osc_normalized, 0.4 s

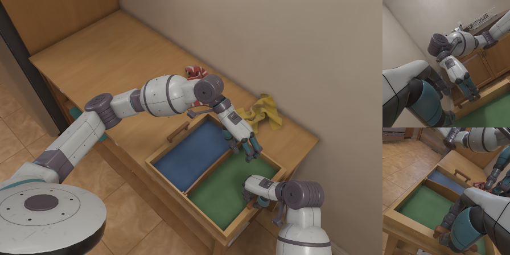R 673 -209 90, -2 3 -100, 5 100 3, 10, tips 22 40 153, 29 70 156, 6 72 155. L 738 -96 202, 0 -34 -94, 0 94 -34, 39, tips 22 -28 153, 30 -88 155, 6 -88 155. Base. Camera 227 -364 1114, 41 42 -81, 70 -71 -1

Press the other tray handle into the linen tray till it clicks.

[-0.002, -0.002, 0.010, 0.000, 0.000, 0.000, 1.00, 0.000, 0.000, 0.000, 0.000, 0.000, 0.000, 0.000, 0.000, 0.000, 0.000, 0.000, 0.000, 0.000, 0.000, 0.000, 0.34, 0.000, 0.000, 0.000, 0.000, 0.000, 0.000, 0.000, 0.000, 0.000, 0.000, 0.000, 0.000]
